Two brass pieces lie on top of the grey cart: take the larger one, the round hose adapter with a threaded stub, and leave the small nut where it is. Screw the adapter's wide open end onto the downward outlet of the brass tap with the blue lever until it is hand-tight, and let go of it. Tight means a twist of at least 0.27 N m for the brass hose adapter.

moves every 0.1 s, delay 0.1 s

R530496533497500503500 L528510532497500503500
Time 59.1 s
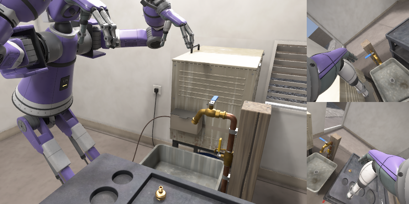C522 R463522402503600503589499454096t515488623i521606624m504606625r487607622e408522382 L523534479503600503411501546096t515512623i521394624m504394625r487393622e510538555

L528511532
R529495533i501500500r500489501
Ri502500500m501500500r500458494
Rm502500500r502437467
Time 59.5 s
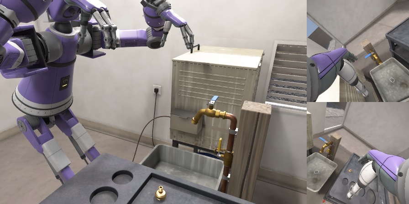C522 R463523402502600503589499454096t515488623i521606624m504606625r487604622e407522382 L523535479502600503411501546096t515512623i521394624m504394625r487393622e510538555

Rr503452448
Ri501500500
Rr501497481
Rr500499493
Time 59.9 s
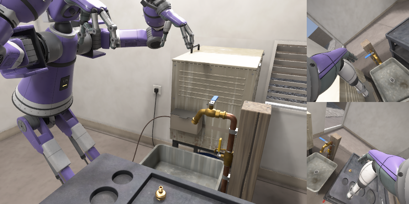C522 R463523402502600503589499454096t515488623i523605624m506606625r490540572e407522382 L523535479502600503411501546096t515512623i521394624m504394625r487393622e510538555

Rr500500495
R530498534r500501497 L528513532e501505498
R530505533e501509499 L529520532e502515495
R530513533e501516498 L529529531e503521496
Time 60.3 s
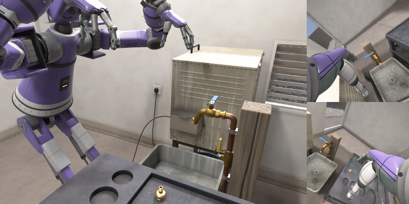C522 R463524402502600503589499454096t515488623i524605624m506606625r490540566e408523382 L523536479502600503411501546096t515512623i521394624m504394625r487393622e510539555

R530519533497500503500e501521498 L528534531497500503500e503523499
R530522534e500523497 L528537533e503524502
R530518535e500521498 L529533533e502521502
R530514535e501518498 L529530534e502518501
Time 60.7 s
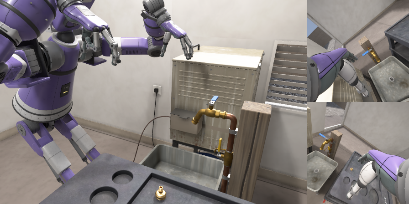C522 R463535401502600503589500454096t515488623i524605624m506606625r490540566e408532381 L523547479502600504411500546096t515512623i521394624m504394625r487393622e511549554

R530511535e500516499 L528527534e502515501
R529511536e501517499 L528527534e503516500
R529506536e503514500 L528522534496500503500e503514498
R530498536496500503500 L529514534
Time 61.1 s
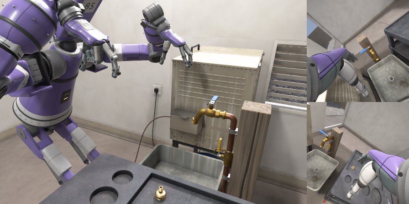C522 R463542401502600504589500454096t515488623i524605624m506606625r490540566e408540380 L523554478502600504411501546096t515512623i521394624m504394625r487393622e512557555

hold
hold
hold
hold
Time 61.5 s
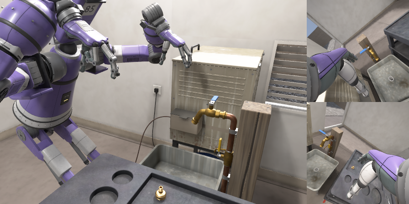C522 R462542401503600503589499454096t515488623i524605624m506606625r490540566e408541380 L523554478503600503411501546096t515512623i521394624m504394625r487393622e512558554

R540503530497499502500t500503501i500494501m500497500e491502498
R548512522497498501500t500509501i500488501m500491500e479504495 L531512536
R555523512497497500500t500512501i500486500m500488500e479510495
R561530507497497499500t500512500i500489500m500488500e485519495
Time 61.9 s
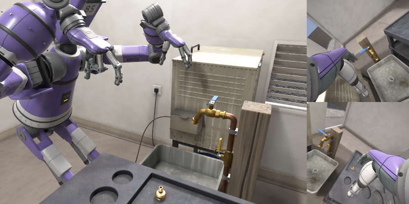C522 R467548397505600504590498456088t515494624i524595626m506600625r490540566e404542379 L523554478503600503411501546096t515512623i521394624m504394625r487393622e512559554

R565535504496499499500t500511500i500488500m500488500
R566537502495502499500t500513500i500489500m500488500
R566536503493504500500t500507500i500495500m500489500
R566535504492506501500t500505500i500497500m500495500
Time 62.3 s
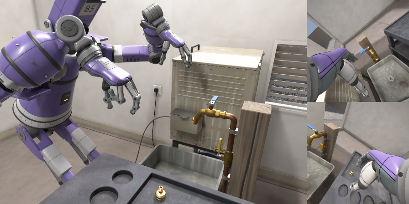C522 R480563385509599504590494456061t515508624i524582625m506586625r490540566e401550377 L523554478503600503411501546096t515512623i521394624m504394625r487393622e512558554

R566538503493509502500t500504500m501497500
R564540504493511504500t500499500i500499500m501499500
R562544505494513506500t500507499i500496499m500495499r500500499
R560547507495515507500t500502500i500499500m500499500r500500499
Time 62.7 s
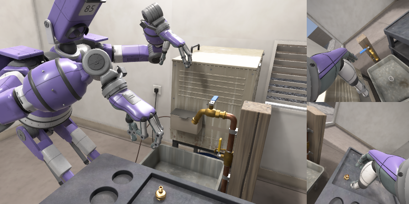C522 R497584371509600499583492444052t515512624i524579625m507579625r490540566e409558379 L523554478503600503411501546096t515512623i521394624m504394625r487393622e512558554

R550541514496514507500t500506500i500498500m500497500
R541536520497513507500t500499500i500502500m500502500r500500501
R533527525497510506500
R528518528497506506500m500502500
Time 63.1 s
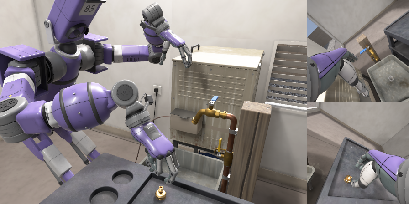C522 R506603365502600499570498429046t515517624i524578625m506578625r490540566e420564383 L523554478503600503411501546096t515512623i521394624m504394625r487393622e512558554

R526508529
hold
hold
R525495529
hold
